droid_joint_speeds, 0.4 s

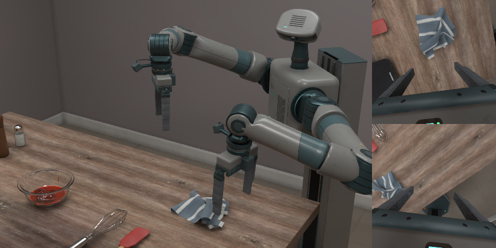R joints 113 -2 -87 69 -69 100 -107, 592 114 212, 0 0 -100, 0 -100 0, 128. L joints 94 82 -72 110 -77 105 -24, 459 509 111, 3 -11 -99, -82 -58 4, 128. Torso joints 633. Camera 856 1739 888, -19 -90 -39, -98 21 0

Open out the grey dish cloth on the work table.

[0.00, 0.00, 0.00, 0.00, 0.00, 0.00, 0.00, 0.00, 0.26, -0.08, -0.26, 0.01, -0.06, 0.00, 0.30, 0.00, -0.002]
